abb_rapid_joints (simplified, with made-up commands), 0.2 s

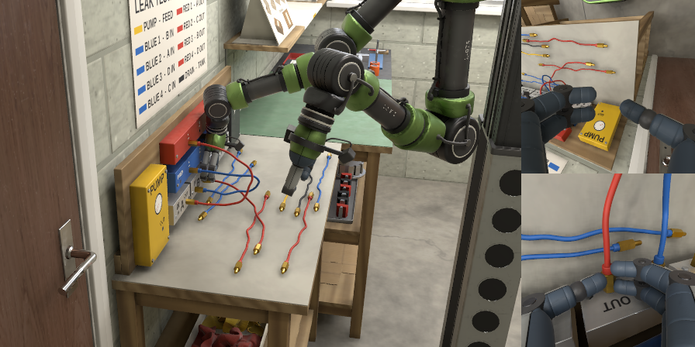R joints -12 34 37 -22 -70 -73, 641 -91 908, 7 34 -94, -9 94 34, 4, tips 0 -10 128, 12 11 131, -12 12 133. L joints 44 -13 138 -1 -100 -136, 329 381 1144, 23 -38 -90, 17 92 -35, 24, tips 0 21 129, 12 -20 130, -12 -20 130. Torso joints 837. Base. Camera 185 1411 1614, 18 -90 -40, -98 -21 2
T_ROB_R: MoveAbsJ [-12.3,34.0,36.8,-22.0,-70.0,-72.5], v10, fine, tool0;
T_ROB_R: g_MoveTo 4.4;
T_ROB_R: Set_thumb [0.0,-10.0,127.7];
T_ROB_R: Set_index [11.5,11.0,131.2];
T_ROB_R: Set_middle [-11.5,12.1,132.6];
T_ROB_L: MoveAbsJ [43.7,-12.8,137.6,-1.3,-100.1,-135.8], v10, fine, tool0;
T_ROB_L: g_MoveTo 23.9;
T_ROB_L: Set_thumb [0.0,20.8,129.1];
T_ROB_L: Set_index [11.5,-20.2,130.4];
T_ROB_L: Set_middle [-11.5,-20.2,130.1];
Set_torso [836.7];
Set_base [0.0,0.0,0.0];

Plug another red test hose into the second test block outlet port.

T_ROB_R: MoveAbsJ [-12.3,31.9,41.2,-21.9,-71.4,-73.0], v100, fine, tool0;
T_ROB_R: g_MoveTo 0.0;
T_ROB_R: Set_thumb [0.0,-8.5,126.2];
T_ROB_R: Set_index [11.5,10.0,130.7];
T_ROB_R: Set_middle [-11.5,11.2,131.1];
T_ROB_L: MoveAbsJ [44.0,-13.1,137.7,-1.2,-99.9,-135.9], v20, fine, tool0;
T_ROB_L: g_MoveTo 24.1;
T_ROB_L: Set_thumb [0.0,21.0,128.5];
T_ROB_L: Set_index [11.5,-20.4,129.9];
T_ROB_L: Set_middle [-11.5,-20.1,130.2];
Set_base [0.6,-0.1,0.0];
